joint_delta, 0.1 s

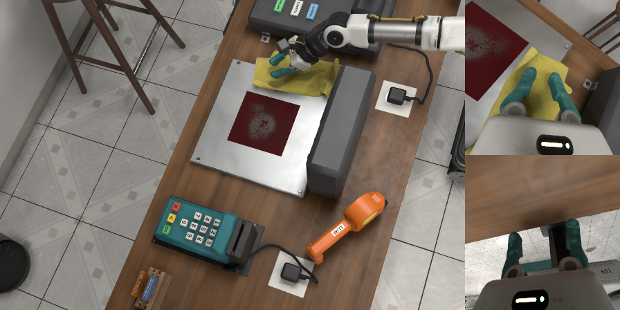R joints -41 21 -9 104 4 55 31, 399 46 54, 0 0 -100, 0 -100 0, 72. L joints 28 76 43 32 113 -35 32, 752 405 50, 69 32 -65, 41 -91 -1, 20. Torso joints 611. Camera 437 1037 1256, 26 -29 -92, -92 -36 -14

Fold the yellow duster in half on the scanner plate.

R500501500500500500500500 L505522580469547489334500
